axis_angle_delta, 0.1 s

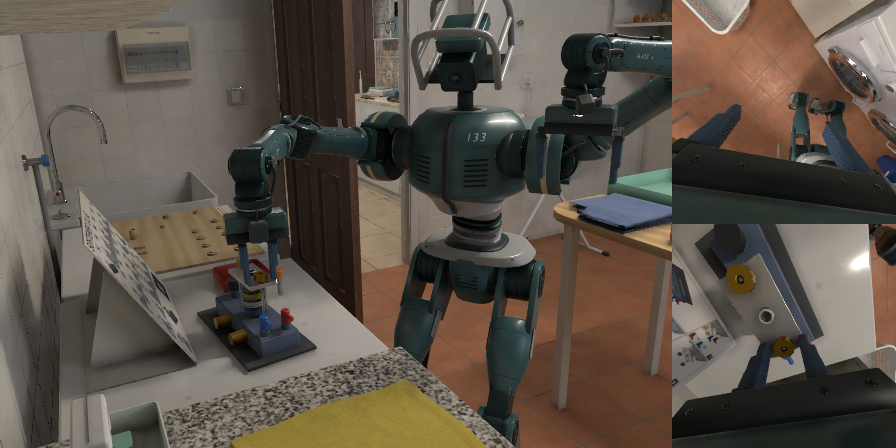R 630 -175 994, 0 0 -100, -74 67 0, 39. L 319 313 1157, 0 0 -100, 0 -100 0, 110. Base. Camera 1408 499 1411, -80 -52 -30, -53 85 -5

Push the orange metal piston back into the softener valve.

right position: 0.0 0.0 0.3
base: 0.0 0.0 0.0
